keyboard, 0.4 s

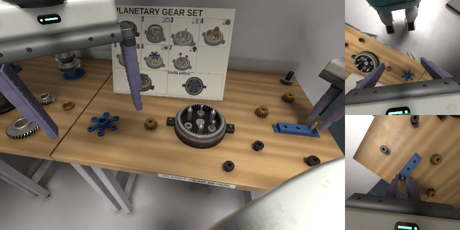R 423 360 319, 0 100 0, -36 0 93, 27. L -127 202 195, 0 100 0, -89 0 -45, 128. Base. Head -27 46. Camera 1264, 0 72 69, 100 0 0

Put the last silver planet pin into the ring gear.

R> f5 x27
